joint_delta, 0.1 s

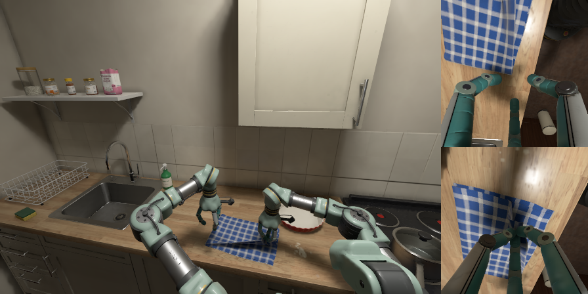R joints 99 -9 -90 66 -116 106 66, 506 154 71, 4 7 -100, -91 40 -1, 0, tips 0 -6 148, 10 6 148, -4 4 148. L joints 127 61 -113 97 -113 120 -150, 457 397 153, 0 0 -100, -80 -60 1, 50, tips 0 33 146, 28 -17 147, -28 -16 146. Torso joints 324. Camera -209 175 786, 90 23 -37, 23 -97 -3

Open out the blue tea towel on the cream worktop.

R496539541462496432471510t500517490i480488488m519488487 L466487531553514470586501t500500500i501500499m500500500
